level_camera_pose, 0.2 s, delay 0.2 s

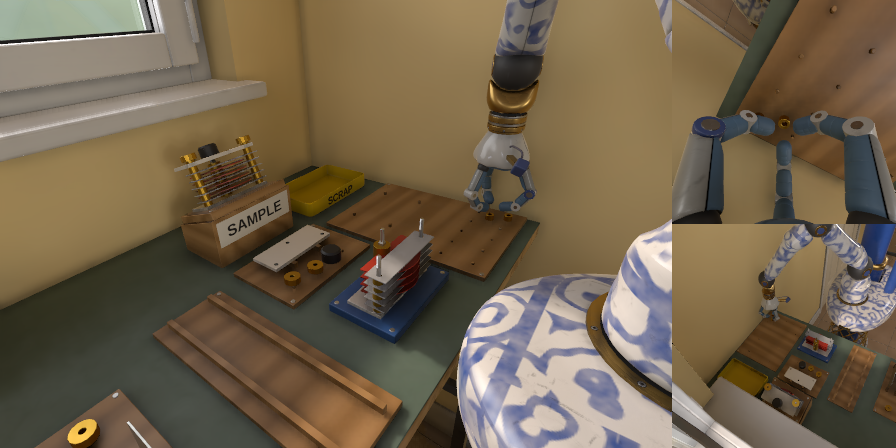R 280 339 641, 0 100 0, -83 0 55, 23, tips 0 -20 132, 17 10 133, -17 10 133. Base. Camera 365, -2 49 87, 100 5 0
R570585410500600500417500555023t500500500i500500500m500500500 B500500500

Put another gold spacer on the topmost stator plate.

R570591410500600500417500555017t500504500i497498500m503498500
